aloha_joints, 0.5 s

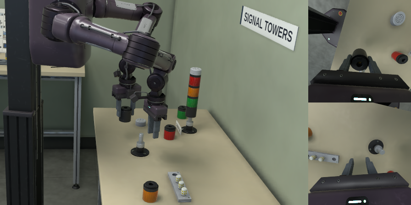R joints 83 28 -107 104 -72 -11 139, 404 -85 885, 0 0 -100, -44 90 0, 36. L joints 85 26 -113 125 -72 -18 126, 285 76 892, 0 0 -100, 88 48 0, 49. Torso joints 798. Base. Camera 382 -1548 1538, 1 94 -34, 100 2 8
[1.478, 0.454, -1.969, 2.183, -1.252, -0.320, 2.197, 0.45, 1.450, 0.496, -1.865, 1.821, -1.249, -0.191, 2.426, 0.33, 0.798, 0.000, 0.000, 0.000]

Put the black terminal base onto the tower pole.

[1.563, 0.181, -1.930, 1.856, -1.228, -0.113, 2.438, 0.36, 1.531, 0.715, -1.951, 1.646, -1.162, -0.060, 1.628, 0.33, 0.799, 0.000, 0.000, 0.000]
